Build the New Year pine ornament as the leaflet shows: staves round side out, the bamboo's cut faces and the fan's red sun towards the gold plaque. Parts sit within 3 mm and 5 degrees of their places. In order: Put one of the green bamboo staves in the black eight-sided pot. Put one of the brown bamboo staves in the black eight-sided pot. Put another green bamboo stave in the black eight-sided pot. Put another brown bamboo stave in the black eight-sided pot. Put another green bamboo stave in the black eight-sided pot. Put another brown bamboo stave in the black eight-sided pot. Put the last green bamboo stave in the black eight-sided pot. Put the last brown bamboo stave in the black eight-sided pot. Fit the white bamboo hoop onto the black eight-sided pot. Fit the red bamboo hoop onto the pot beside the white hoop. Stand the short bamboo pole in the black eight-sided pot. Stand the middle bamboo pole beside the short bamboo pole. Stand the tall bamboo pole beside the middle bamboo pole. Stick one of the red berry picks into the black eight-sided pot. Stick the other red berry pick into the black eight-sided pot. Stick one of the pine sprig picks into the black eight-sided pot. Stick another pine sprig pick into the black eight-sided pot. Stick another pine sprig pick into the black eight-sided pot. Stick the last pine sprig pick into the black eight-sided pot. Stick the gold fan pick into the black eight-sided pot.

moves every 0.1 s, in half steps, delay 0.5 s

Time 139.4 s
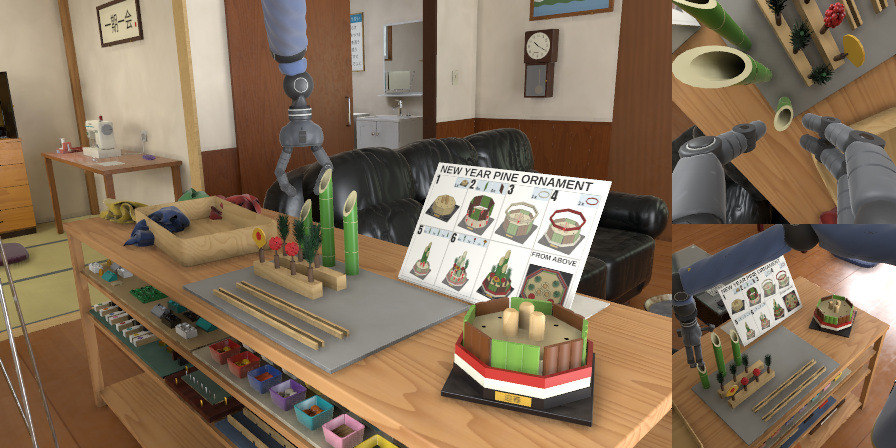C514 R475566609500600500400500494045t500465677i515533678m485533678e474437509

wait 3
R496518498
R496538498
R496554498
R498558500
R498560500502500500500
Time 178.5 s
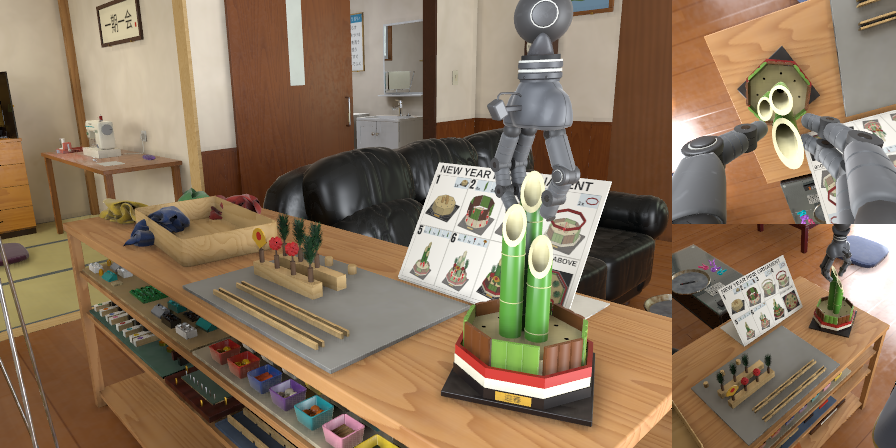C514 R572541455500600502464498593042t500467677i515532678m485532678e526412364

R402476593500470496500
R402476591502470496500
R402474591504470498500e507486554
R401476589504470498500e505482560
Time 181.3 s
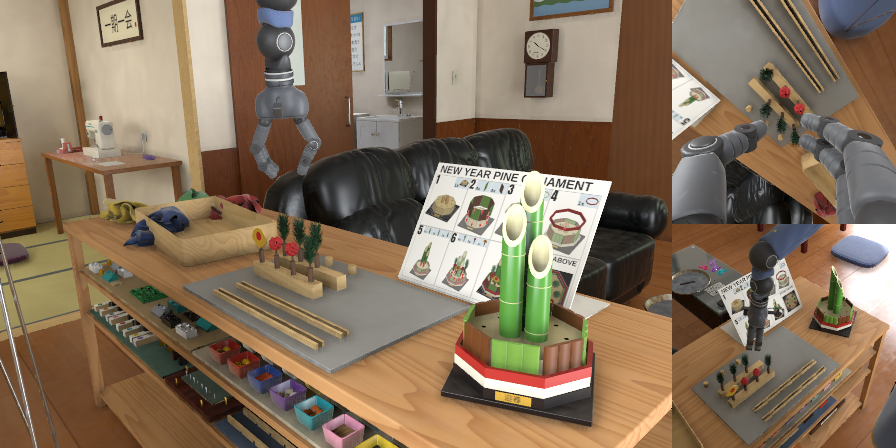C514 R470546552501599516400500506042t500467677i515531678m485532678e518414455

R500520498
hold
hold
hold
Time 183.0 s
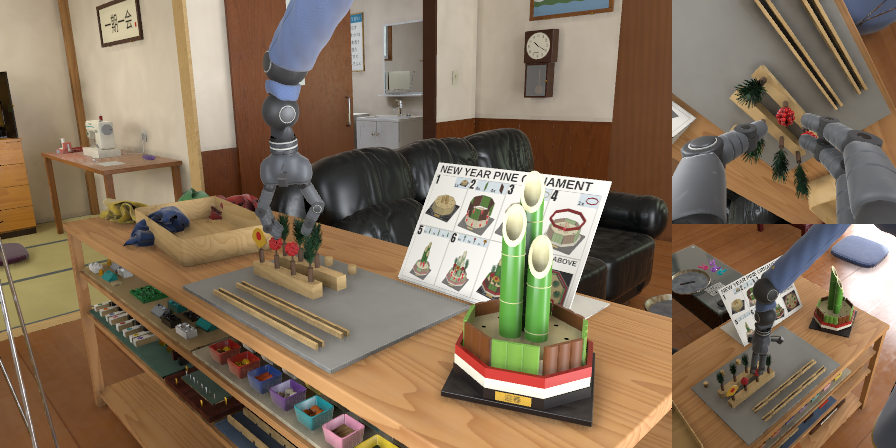C514 R470577552501598517400500507042t500467677i515531678m485532678e516435458

R498542502
R498540500
R498534500
R496524500
R496510500e502504496
Re503498494
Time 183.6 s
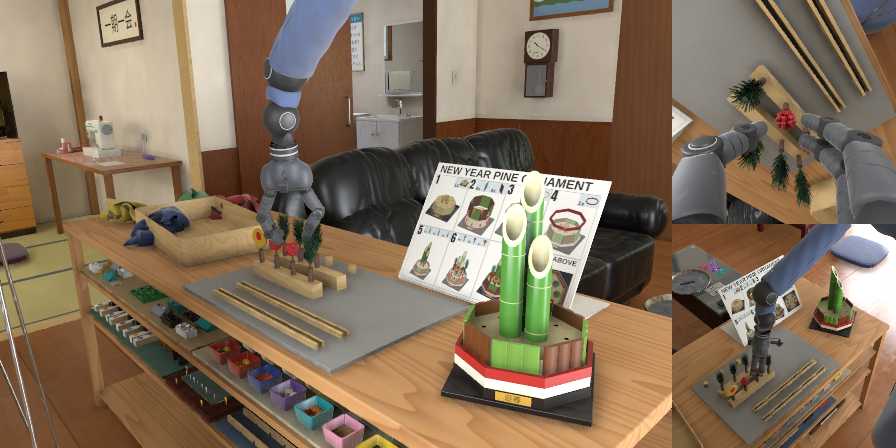C514 R470581552501599517400500507042t500467677i515531678m485532678e515437459

hold
Rt500504500i500495500m500495500
Rt500512500i500488500m500488500
Rt500506499i500496499m500495499
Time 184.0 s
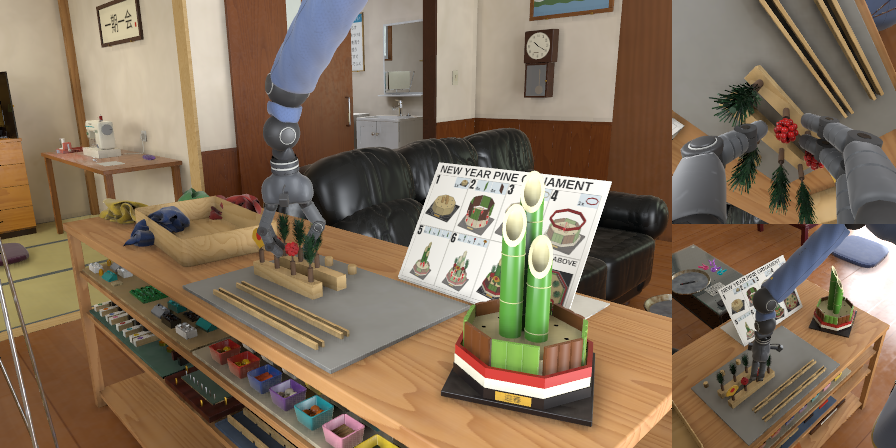C514 R470588552501599517400500507042t500467677i515531678m485532678e514443460

Rt500502500i500497500m500497500
Rt500502500i500499500m500499500
Rt500510497i500492498m500492498
Rt500503500i500497500m500497500
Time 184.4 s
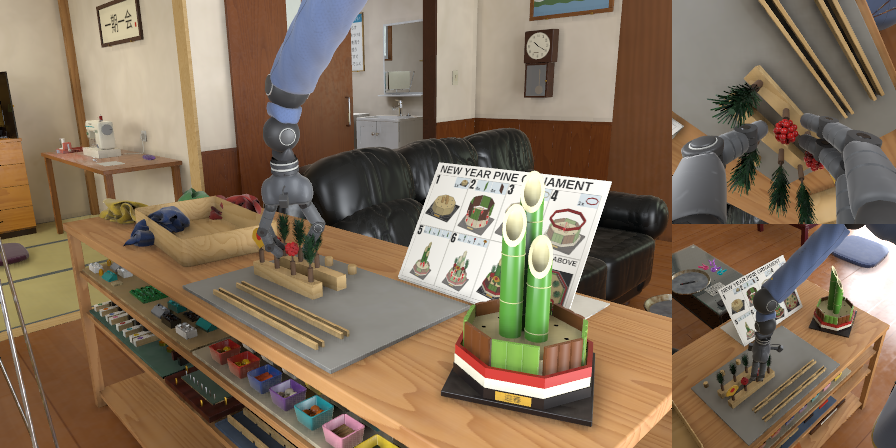C514 R470588552502598517400500507034t500471677i515527678m485528679e514442460

Rt500503499i500497499m500496499
Rt500510496i500492497m500491497
Rt500518493i500486495m500485495
Rt500519492i500486495m500485494
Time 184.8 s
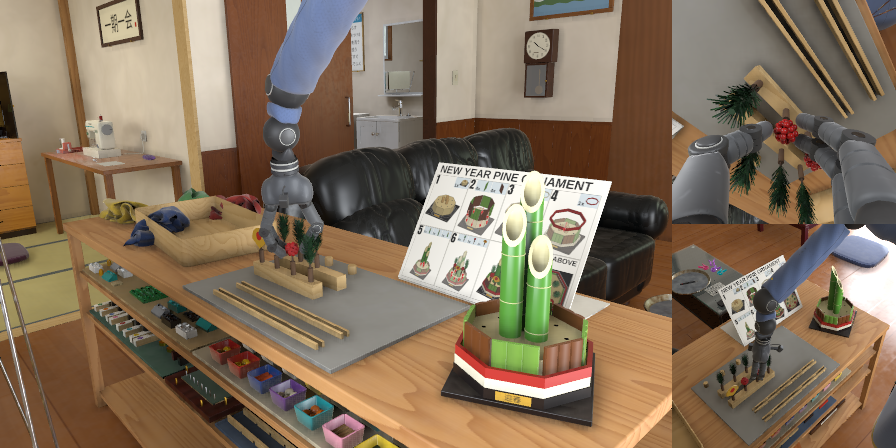C514 R470588552502598517400500507027t500475677i515524678m485524678e514442460

Ri500486496m500485495
hold
hold
R498476500t500517493
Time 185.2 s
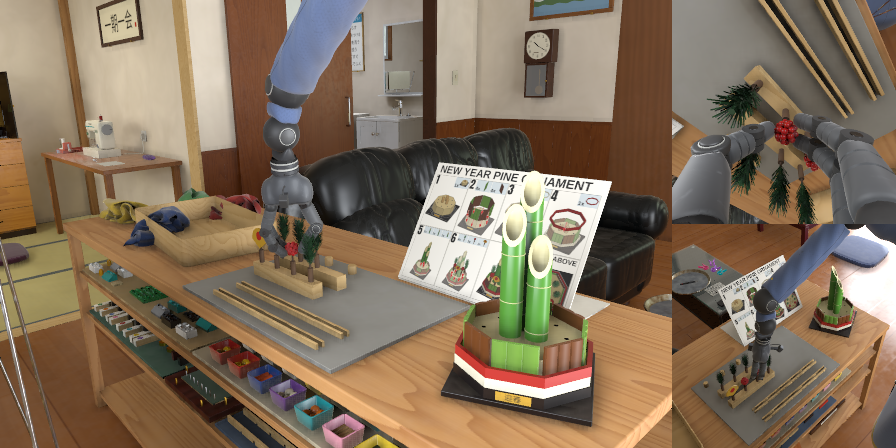C514 R470588552502598517400500507020t500478675i515521677m485522678e514442460

R498450500
R498420500e516446481
R498402500t500516494i500487496m500486495e516432481
R498382502e516422479
R498376498
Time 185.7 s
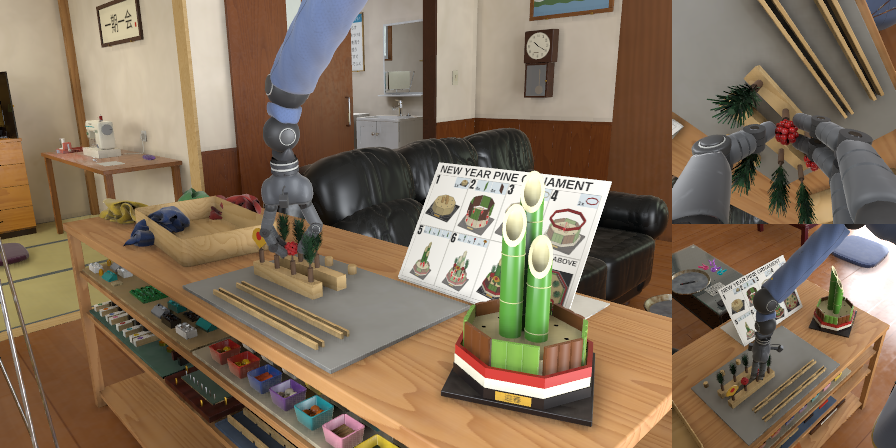C514 R470587552501598517400500507019t500479675i515520677m485521678e514441460

R509376485498504500500i500488496m500487496e517418462
R523386470498510500500e523422442
R543418442498518502500t500515495e531446415
R561456418498524502500e535472395
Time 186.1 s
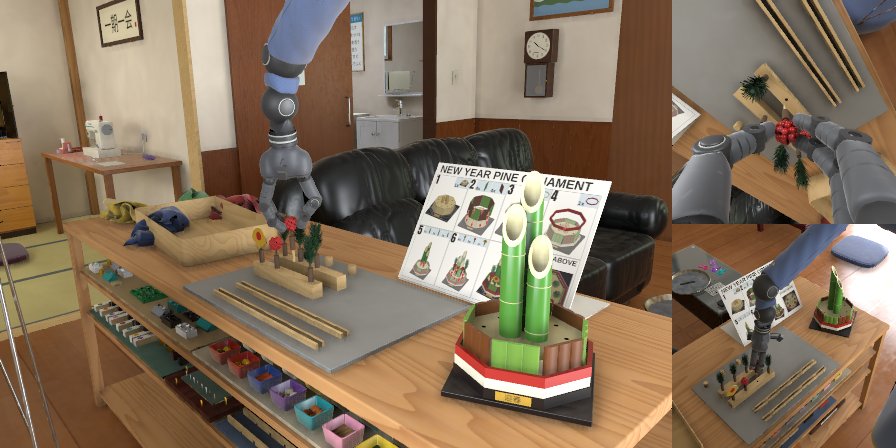C514 R471567552502598518400501507019t500479675i515520678m485521678e517428457

R572492401498528500500e534496387
R575510399500530500500t500514495i500489496m500488496e530510385
R574520401500528500500t500513495i500490496e526516383
R574524401498528500500m500489496e520518388
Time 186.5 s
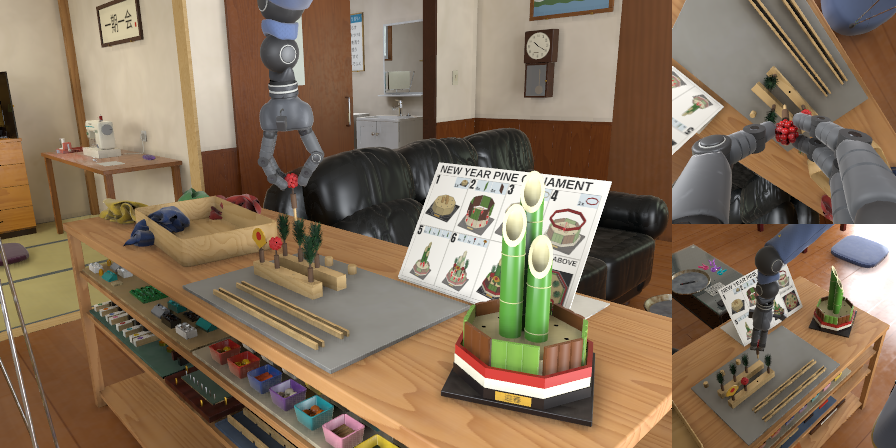C514 R474546547503598518401501512019t500479675i515520678m485522678e520416451

R572522403498530500500t500512495e515516390
R574522403500530500500e510512387
R574522401500528500500i500490497
R574520401500528498500t500513495
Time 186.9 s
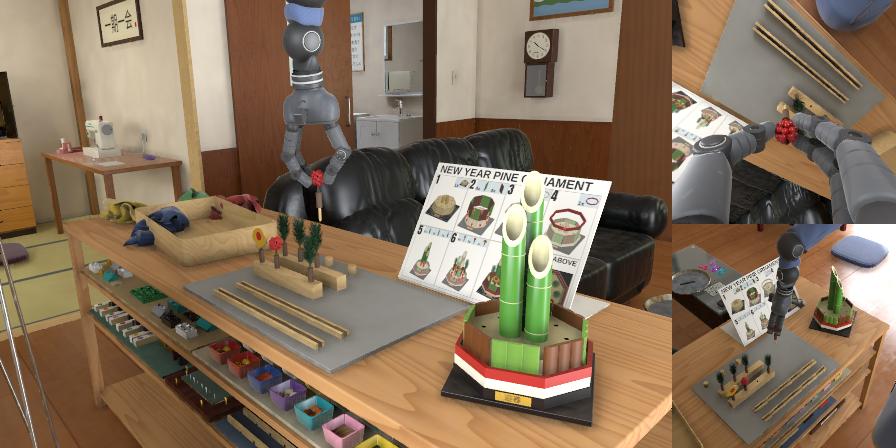C514 R490545527505598517405500532020t500479676i515520678m485521678e526412429

R574524399498530498500e499520394
R574522401498530500500t500514495i500489496m500488496e493512394
R572522403500528500500e489512395
R572524401500528498500e485516397
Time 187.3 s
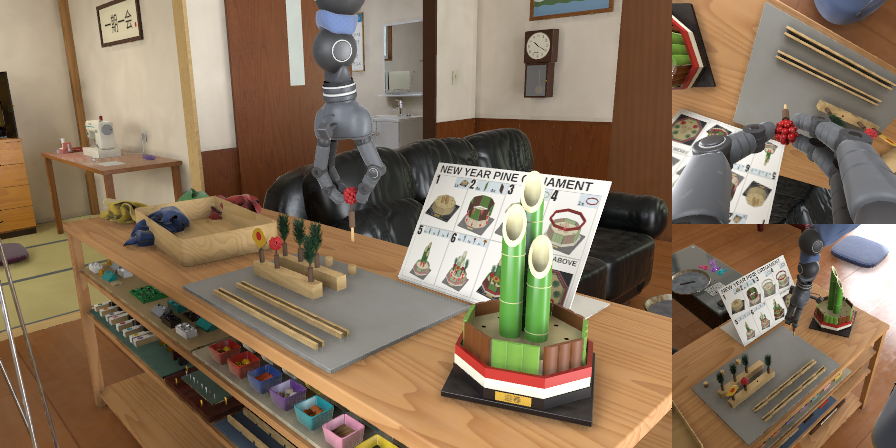C514 R508551504509598516415499553020t500478676i515520677m485521678e530416401

R574518401500530498500e484514403
R574522403498530498500e480514409
R574522403500528500500e479514416
R570520408500528500500e481510423
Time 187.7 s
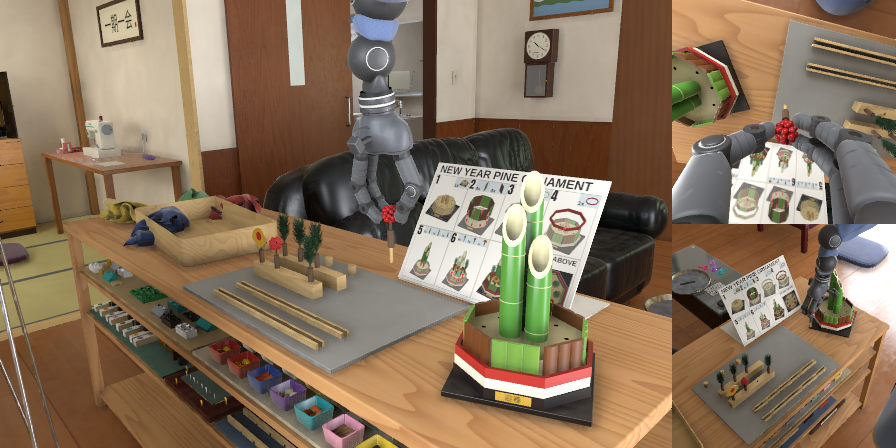C514 R525556483511599513428499570020t500478676i515520677m485521678e529419380

R561520414500524498500e480514431
R552508431500520498500
R534508451498514498500
R521504470498510498500
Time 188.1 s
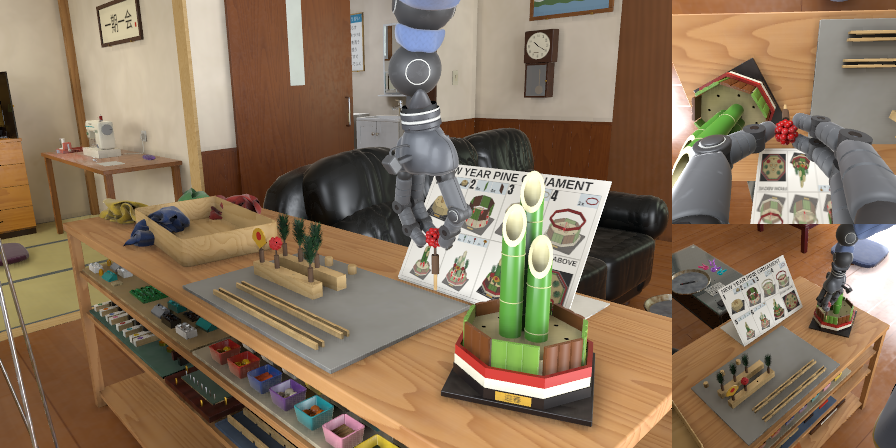C514 R539560465514599510442500582020t500478676i515520677m485521678e527421365

R509500487
R502498496500502500500
hold
hold
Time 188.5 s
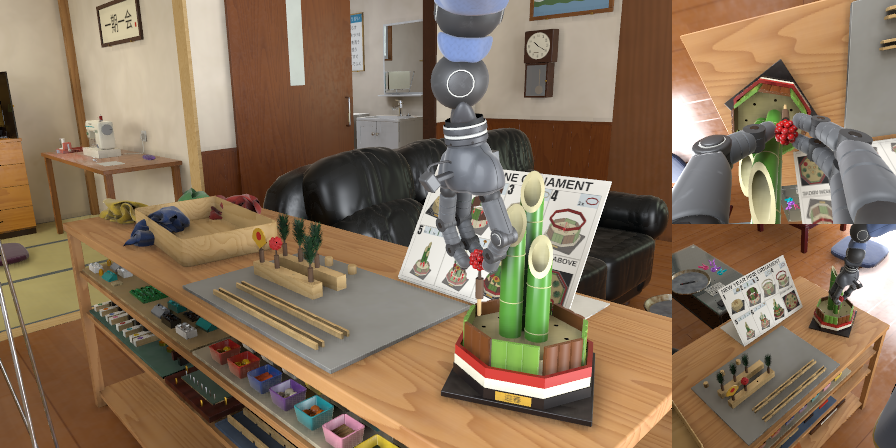C514 R553565448515599508458499591020t500478676i515520677m485521678e522423351

hold
hold
hold
hold
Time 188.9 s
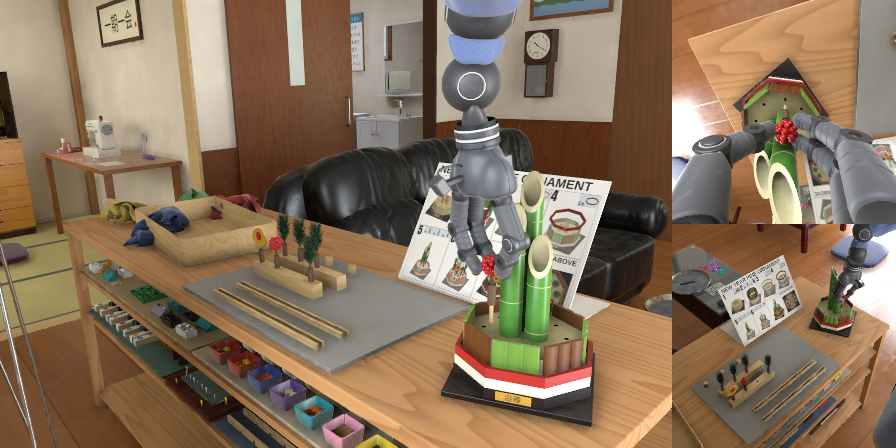C514 R554565446515599507460500592020t500478676i515520677m485521678e522423350

R496496500
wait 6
R494502501
R492506499
R492508497
R492508497
R492508497
R492508499
R494508501
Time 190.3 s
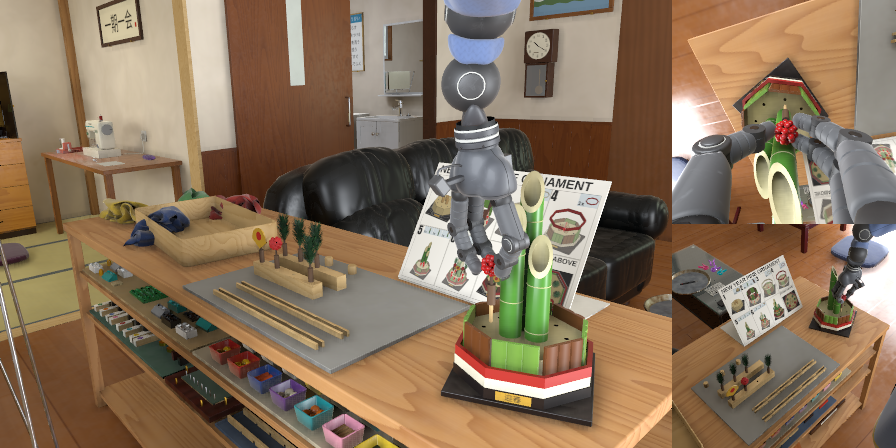C514 R554566446515599507460500592020t500478676i515520677m485521678e522423350

R496508502
R500508502
R502508502
R502508502e497518490
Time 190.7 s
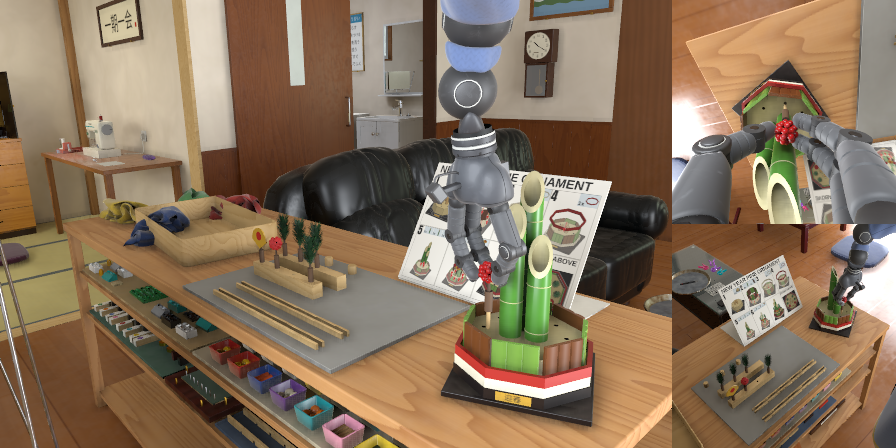C514 R553568445515599507460500592020t500478676i515520677m485521678e522424350

R500508502e495526490
R498508500e497516492
R498508500
hold
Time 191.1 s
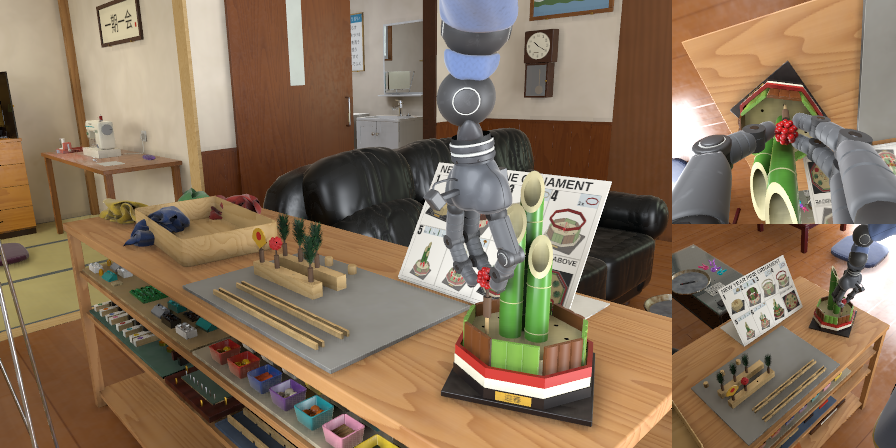C514 R553570445515599507460500592020t500478676i515520677m485521678e522425351

hold
hold
R498504500
R498512500
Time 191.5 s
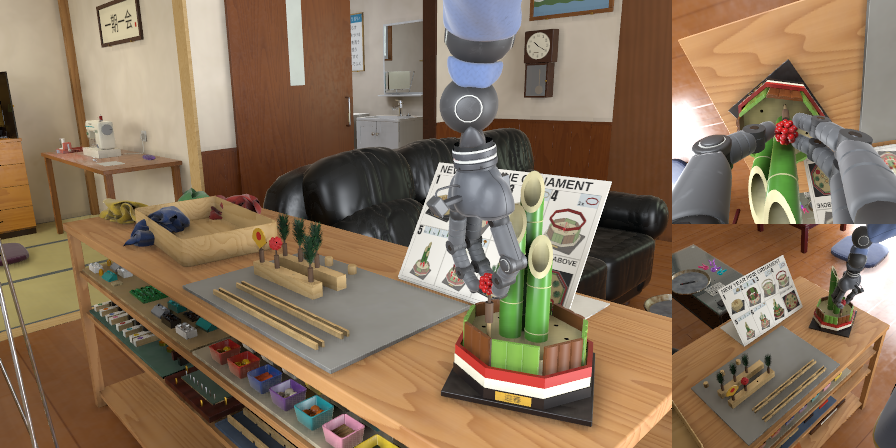C514 R554573446515599507460500592020t500478676i515520677m485521678e522428351

R496518500
R496518500
R498518500
R498516500
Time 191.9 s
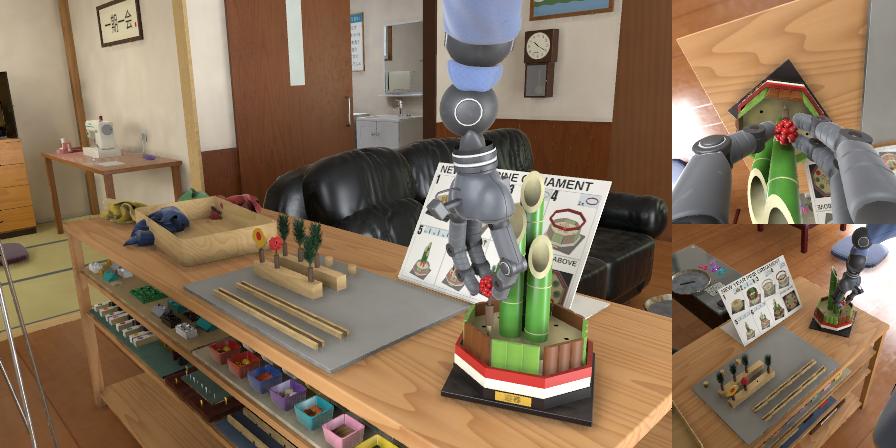C514 R554573446515599507460500592020t500478676i515520677m485521678e522429351

R496508500
R496500500t500510496i500492497m500491497
Rt500504499i500497499m500497499
Rt500499500i500501500m500501500
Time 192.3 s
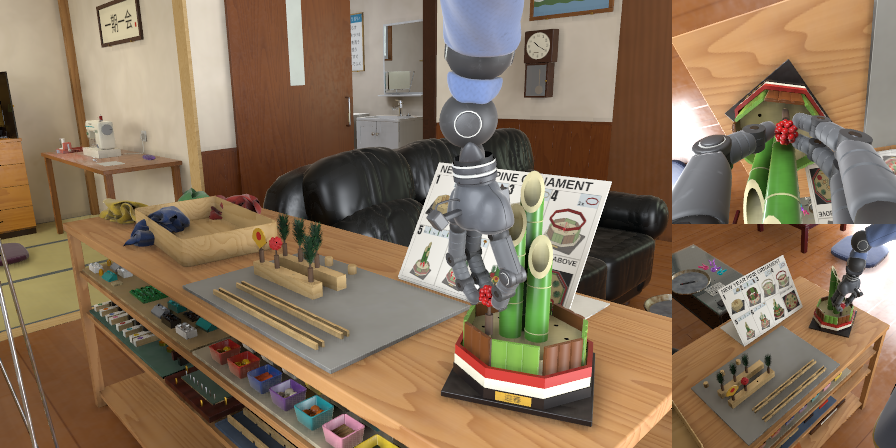C514 R554578446515599507460500592020t500478676i515520677m485521678e523431352

Rt500498500i500502500m500502500
Rt500497500i500503500m500503500
Rt500496500i500504500m500504500
Rt500493500i500507500m500507500
Rm500505500
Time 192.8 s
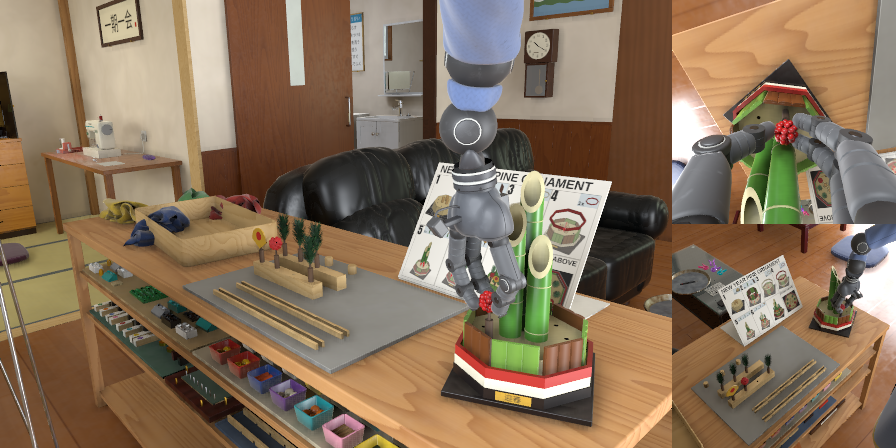C514 R554579446515599507460500592021t500478676i515521677m485522678e523432353

hold
hold
hold
hold
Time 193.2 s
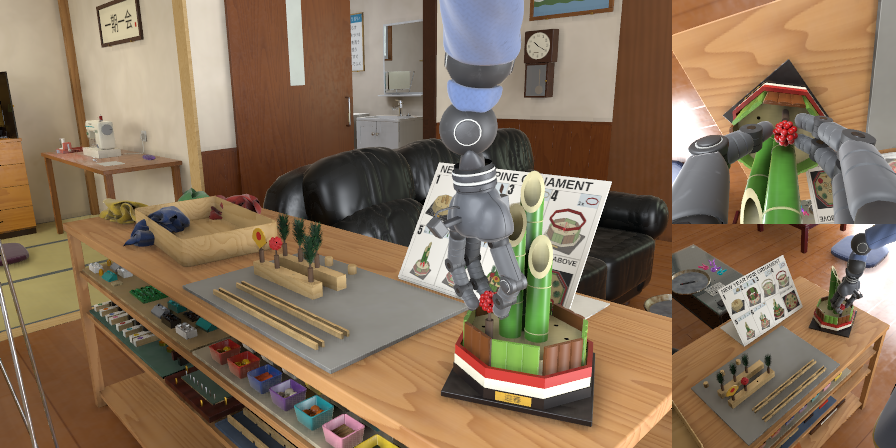C514 R554580446515599507460500592030t500473676i515525678m485526678e523432353

R498472500
R494446503t500498500i500502500m500502500
R481424510500492500500e492474473
R462424523500482500500e495472486
R441448557500464500500e505482516
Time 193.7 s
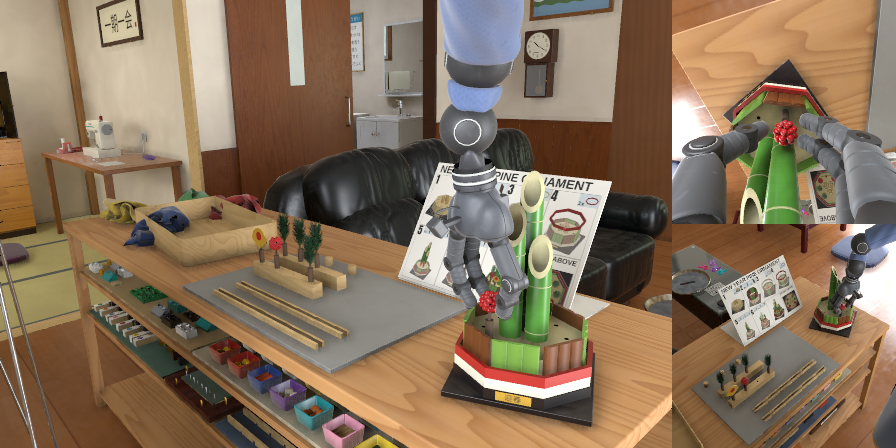C514 R554580446515599507460500592038t500469676i515529678m485529678e523432353

R423480589498446500500e518496549
R417498608498438500500e524502572
R417498610500436500500e523496578
R417498608500436500500
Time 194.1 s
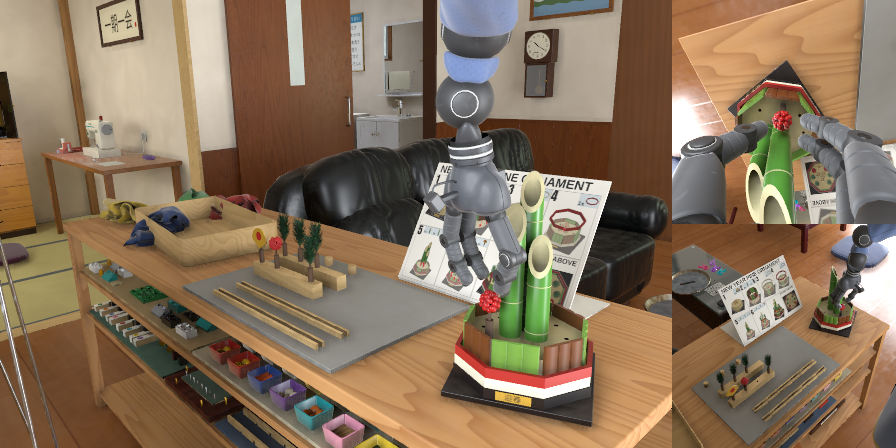C514 R550566448515598509454499589041t500467676i515531678m485531678e522426349

R417496606500436500500
R415498606500436502500e516504589
R417496608500436502500e514498595
R419496607500436500500e511498599
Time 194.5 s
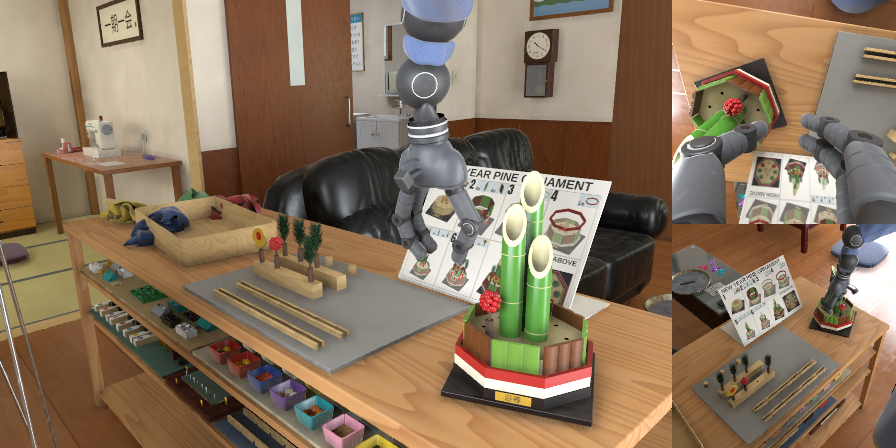C514 R534564468511598513422500562042t500467676i515531678m485531678e526425363

R417498608500436500500e507498604
R417498608500436500500e502496610
R417498606500436502500
R417496606502436502500
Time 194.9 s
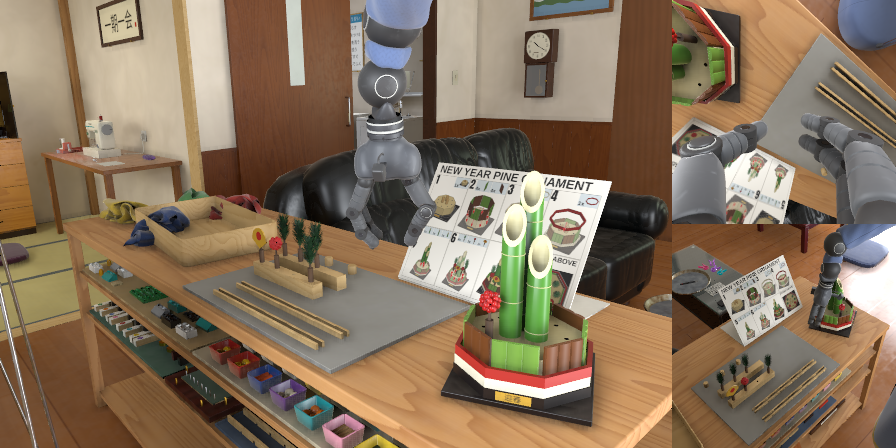C514 R517564491504599517402500520042t500467676i515531678m485531678e530425385

R417498608502436500500e483496622
R417496610502436500500e475490627
R417496610500436500500e469492631
R417500606500436500500e461496628
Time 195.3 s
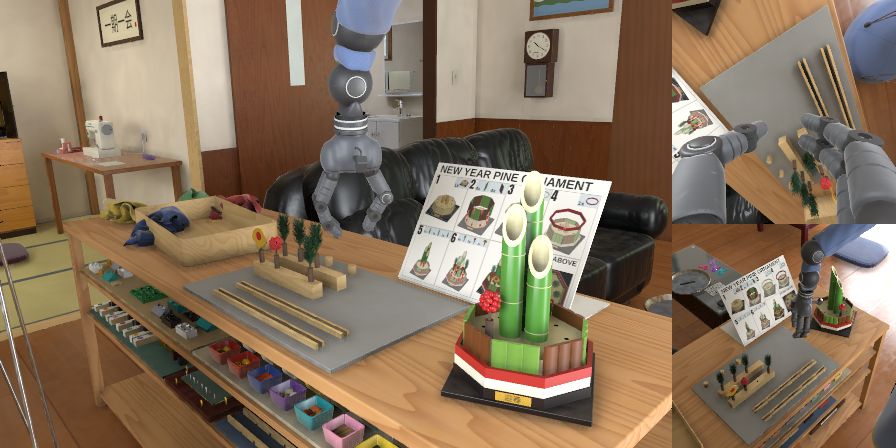C514 R502564511497599516402500479042t500467676i515531678m485531678e530424404

R417498608500436500500e453494631
R419502605502436500500
R421512601502440500500
R439532580502452500500e444514599
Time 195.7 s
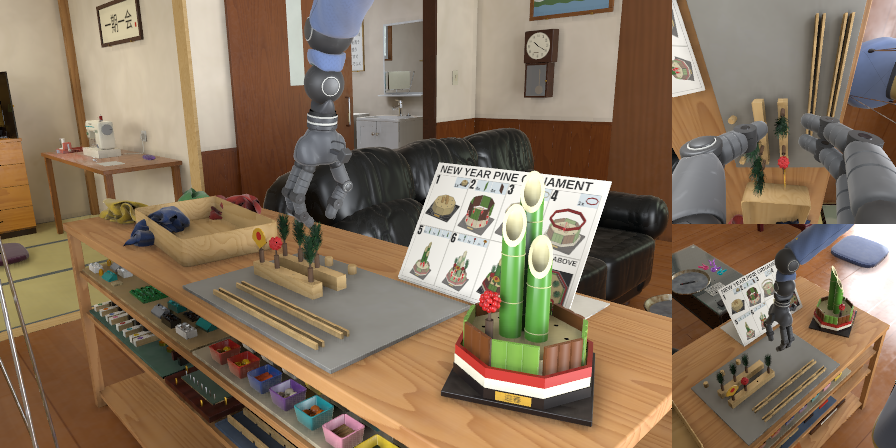C514 R482564536488599512427500432042t500467676i515531678m485531678e524423439

R457554554500468498500
R478554526502484498500
R491538511
R500520500502500500500
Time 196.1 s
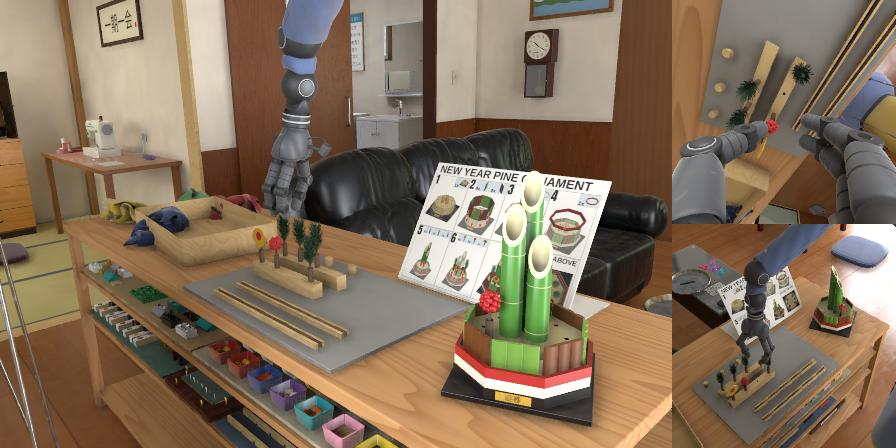C514 R465565558483598506465500406042t500467676i515531678m485531678e512422468

R498506498
hold
hold
hold
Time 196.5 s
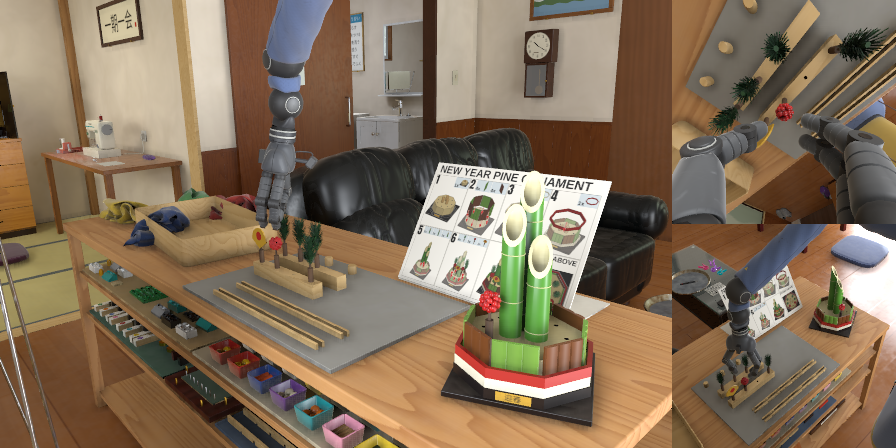C514 R459575565483599503480500402042t500467676i515531678m485531678e504428479

hold
R500500500
hold
R498500498
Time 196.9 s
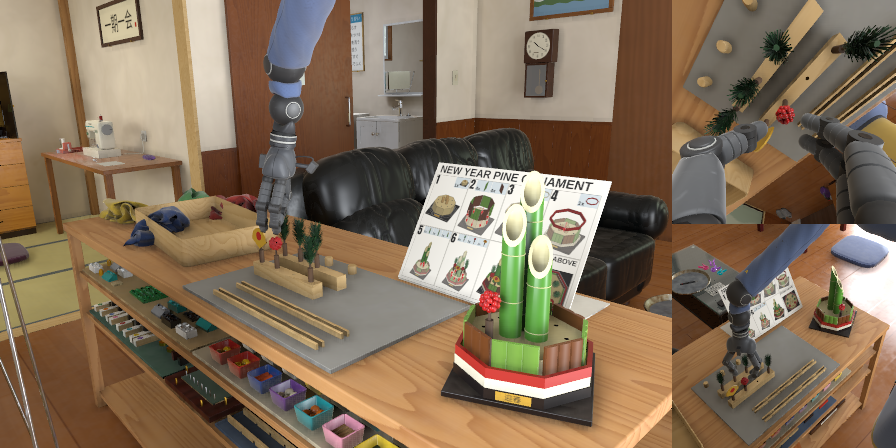C514 R459576565483598504481500402042t500467676i515531678m485531678e504429479

hold
hold
R498498500
hold
hold
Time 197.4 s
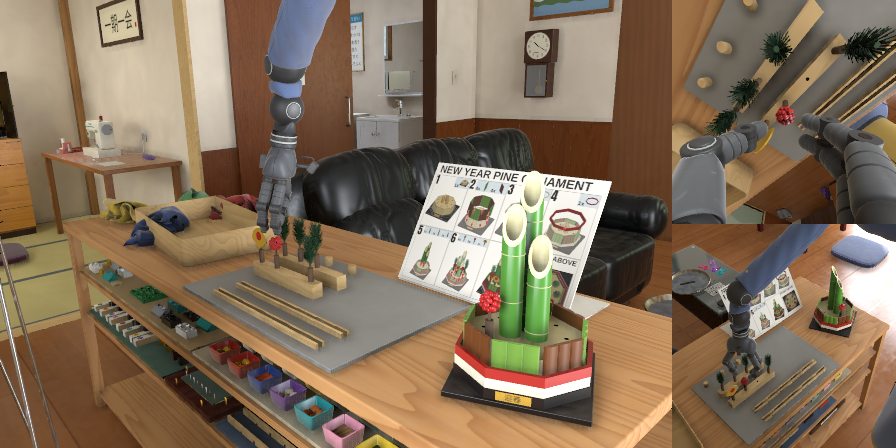C514 R460577565483598504480500402042t500467676i515531678m485531678e504429479

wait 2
R498514502
R496530504
R496542504
R496544502
R496536500500500500500
R498524500
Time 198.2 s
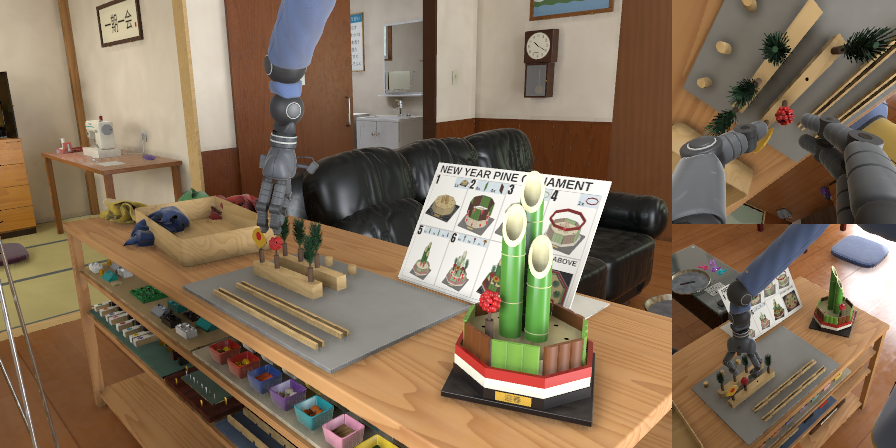C514 R460577565483598504480500402042t500467676i515531678m485531678e504429479

R498512500
hold
hold
Rt500503500i500497500m500496500
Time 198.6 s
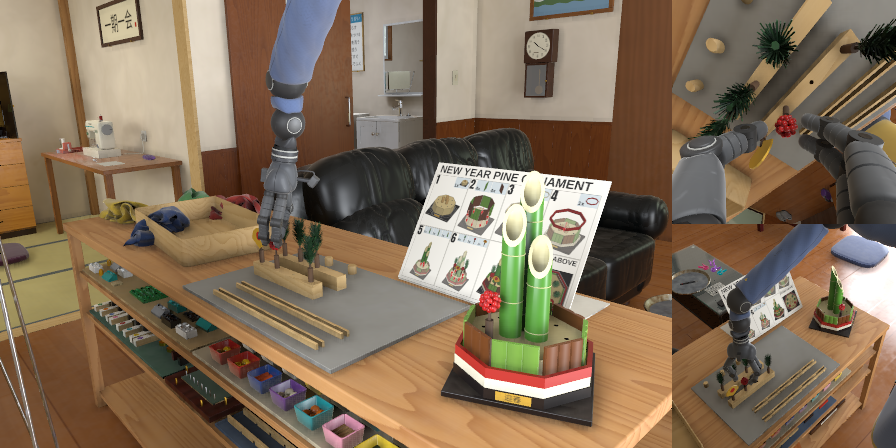C514 R460586566483598503480500402042t500467676i515531678m485531678e503435481

Rt500511500i500489500m500488500
hold
Rt500501500i500499500m500499500
Rt500507498i500494498m500494498
Rt500515495i500489497m500488496
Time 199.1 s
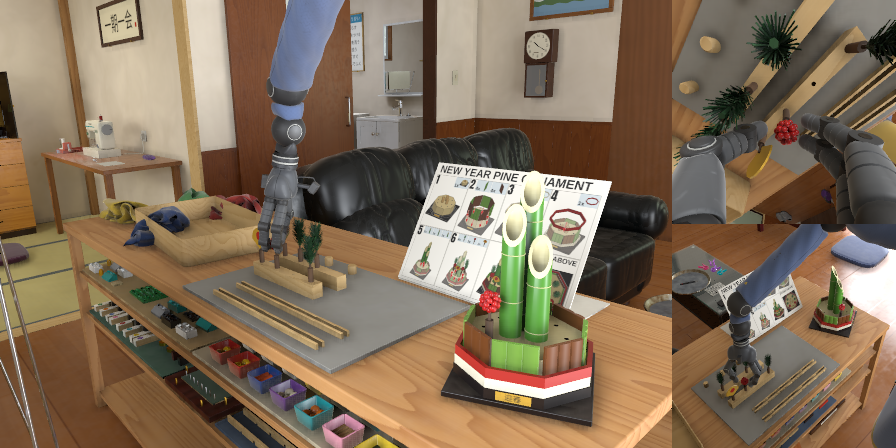C514 R460588566483598503480500402042t500467676i515531678m485531678e502438481

Rt500522492i500483495m500483494
Rt500518493
Rt500518493i500485495m500485495
hold
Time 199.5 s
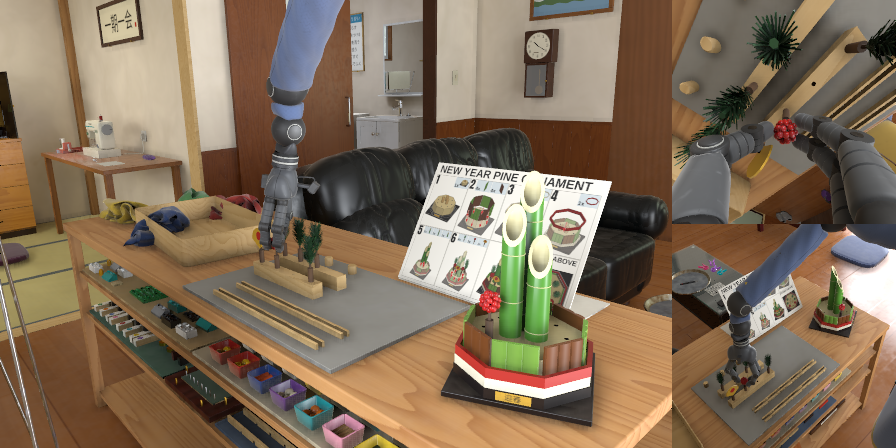C514 R460588566483598504480500402024t500476676i515523678m485522678e502438481

hold
Rt500517493
R498494500
R498474500
R498450498
R499426486500502500500e522446478
R501416468500504500500e533436459
